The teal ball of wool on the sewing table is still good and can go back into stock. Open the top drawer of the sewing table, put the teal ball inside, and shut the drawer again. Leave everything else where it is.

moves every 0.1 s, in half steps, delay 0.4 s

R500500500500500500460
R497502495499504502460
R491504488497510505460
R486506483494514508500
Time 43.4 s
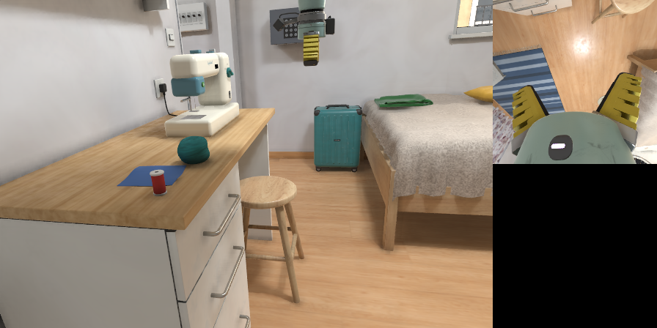C519 R544509469500600500523500597087e542462429

R481506482494518510460
R477506483493520512460
R478508478493522512463
R478508476493522514500
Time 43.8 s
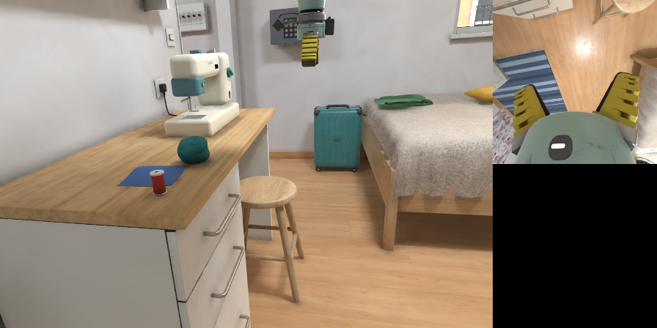C519 R543510468498600499527502596082e543463429

R475508473491524514500
R473508471492526516500
R470508470490528517500
R470510468490528517500
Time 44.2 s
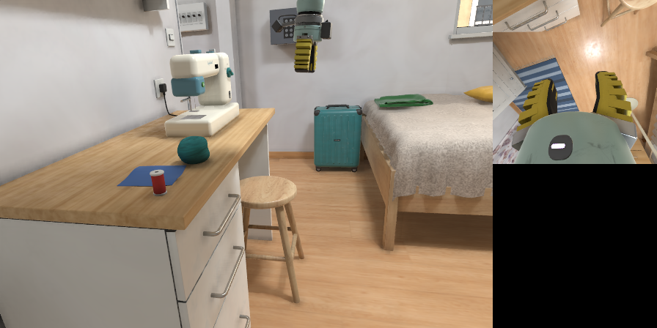C519 R538511463488599494542510590047e544464426

R468512469490530517500
R467512467490530517500
R467510467488532517500
R468508469488532519500e506510466
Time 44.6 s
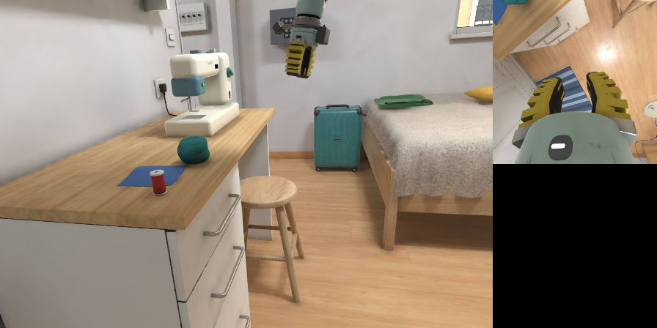C519 R532513457476597491557522580036e545466421

R469510466490532519500e507508461
R469512464490530519500
R467510467490532519500
R468508469488532519500
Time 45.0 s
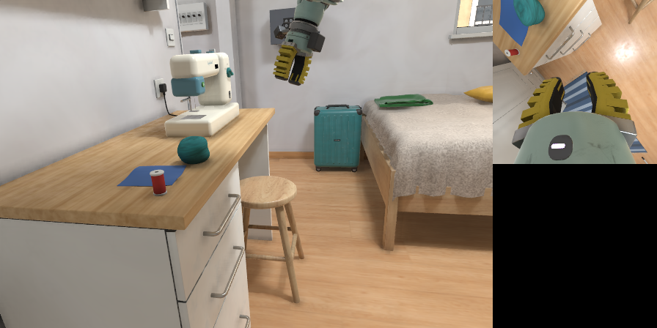C519 R525515450462592491569535563036e546469415

R465508465488530519500
R466508467490530517500
R468510469490530517500
R470512468490530517500
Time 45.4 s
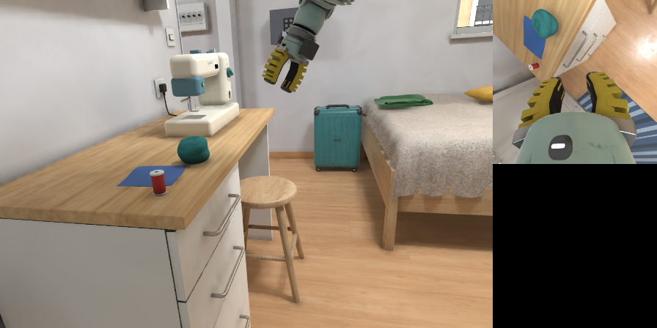C519 R519517444450587494576547546036e547471408

R473510471490530517500
R473510471492528516500
R473508473492526516500
R473510473491524514500
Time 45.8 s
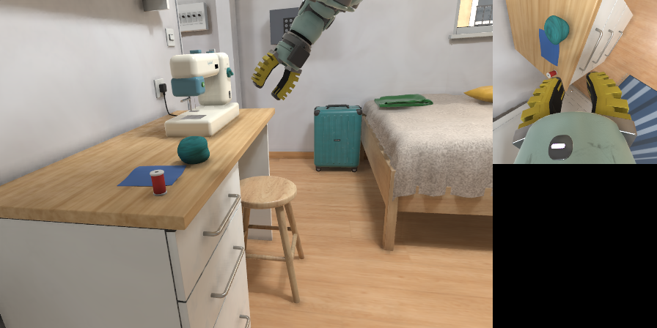C519 R512520437438579500577560523036e545476396

R476510477491524514500
R478508478493522512500
R481506480493520512500
R483506479494518510500
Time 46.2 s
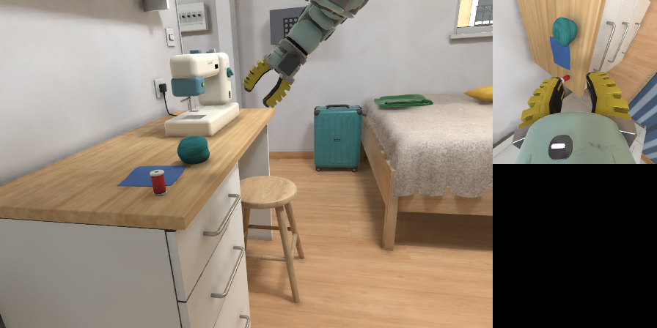C519 R507521432431572507573568506036e542478389

R486506483496518509500
R489504486496512507500e480508476
hold
hold
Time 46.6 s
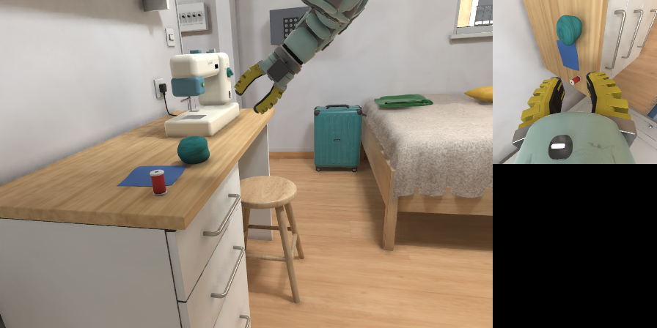C519 R502523427427567514566574491036e538480381

hold
hold
R500502500
R500510500e500510498
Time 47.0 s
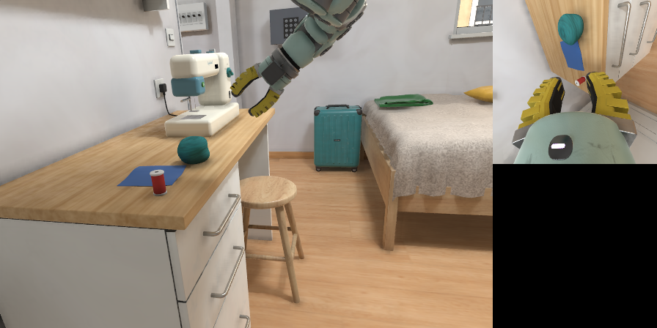C519 R500524425425564517562577485036e535481376

R500522500e500520498
R500532500e500532498
R500540500e500538498
R500550500e500546498
R502558500e498550500
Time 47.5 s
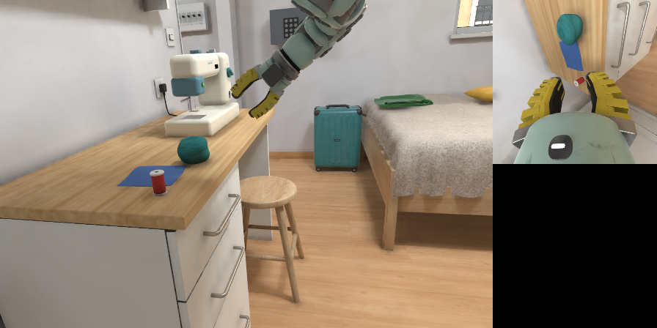C519 R500526425425564517563577485036e535483376

R500550500e498546500
R500542500e500540498
R500540500e501540498
R502544500e500544498
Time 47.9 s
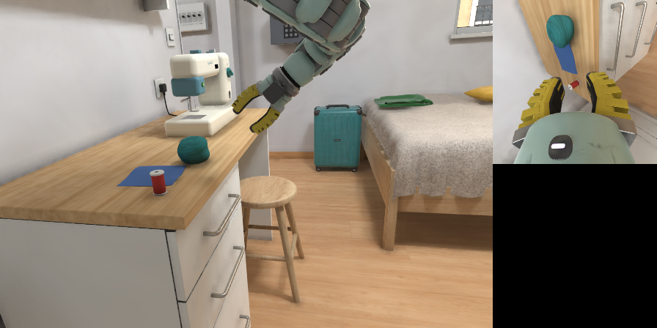C519 R500536425425564517563577485036e535493376

R500542500e500542498
R500542500e500542498
R500546500e500544500
R500544500e500542500
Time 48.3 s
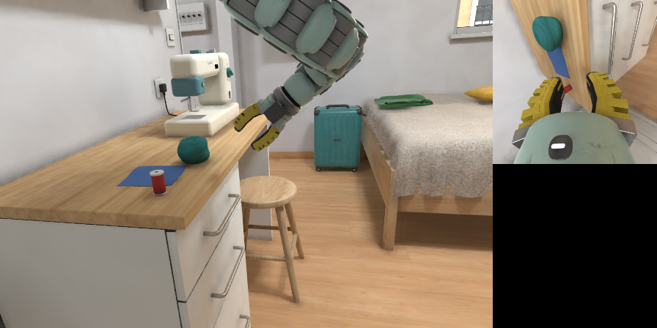C519 R500545425425564517563577485036e535502376

R500540500e500540500
R500538500e500538498
R500538500e500540498
R500544500e500542498
